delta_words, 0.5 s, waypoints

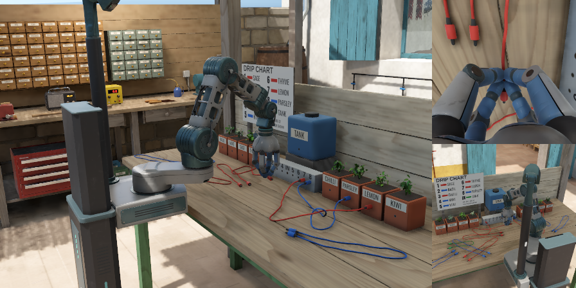R 186 559 1721, 0 100 0, 90 0 -43, 6, tips 0 -12 158, 11 0 159, 0 13 159, -12 0 159. Base. Camera 1466, -1 24 97, 100 3 0

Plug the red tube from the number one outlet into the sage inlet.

R left 69 up 19 away 102 tipnear 1 ccw 34 close 6t500504498i491500496m500490495r509500496 B500500500
